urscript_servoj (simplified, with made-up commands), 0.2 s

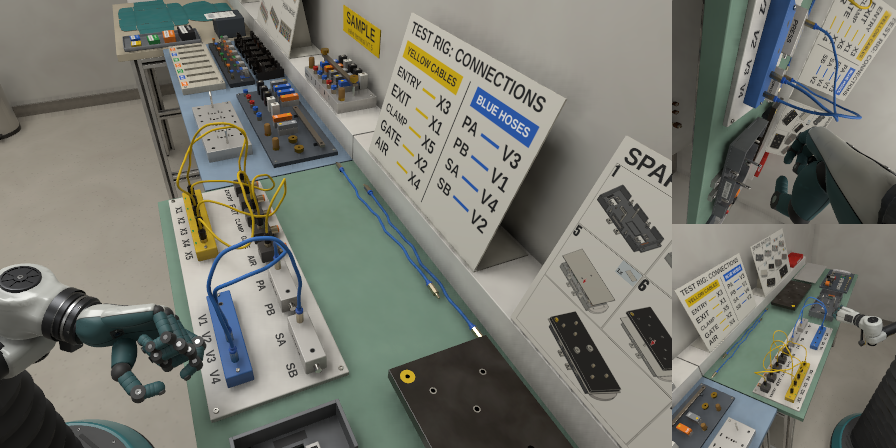R joints -35 21 115 -62 -79 20, 195 -483 972, -33 -90 -28, 94 -34 1, 9, tips 17 30 106, 18 64 108, 6 43 74, -10 40 66, -21 40 59. Torso joints 446. Base. Camera 41 -808 1480, 65 41 -64, 54 -84 0
servoj([-0.6150, 0.3733, 2.0107, -1.0772, -1.3750, 0.3488])
rq_move(232)
set_thumb([0.017, 0.030, 0.106])
set_index([0.018, 0.064, 0.108])
set_middle([0.006, 0.043, 0.074])
set_ring([-0.010, 0.040, 0.066])
set_little([-0.021, 0.040, 0.059])
set_torso([0.446])
set_base([0.000, 0.000, 0.0000])

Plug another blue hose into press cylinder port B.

servoj([-0.6158, 0.3756, 2.0103, -1.0748, -1.3754, 0.3509])
set_middle([0.007, 0.043, 0.074])
set_little([-0.022, 0.040, 0.058])
set_base([-0.009, -0.024, 0.0353])
